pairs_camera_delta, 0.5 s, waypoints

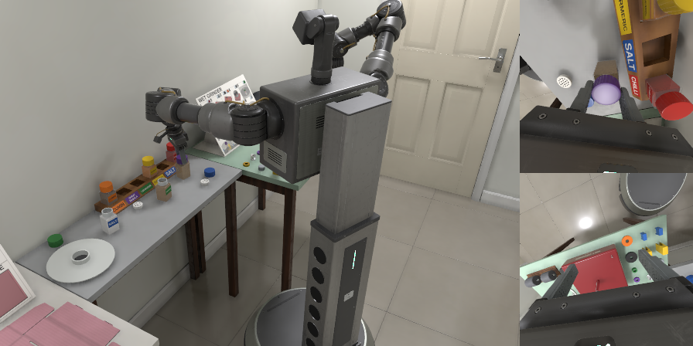R 299 -278 1918, -1 86 51, -59 41 -70, 110. L -335 -64 1881, 12 82 56, -49 -44 75, 47. Base. Camera 996, 0 -86 -51

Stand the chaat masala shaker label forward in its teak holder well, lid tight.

R: position x=+0 y=+0 z=+0 | L: position x=+0 y=+5 z=+4 rotation rx=+0.0 ry=+5.8 rz=+3.4 grip=-14 | base forward=+0 left=+0 turn_left=+0.0
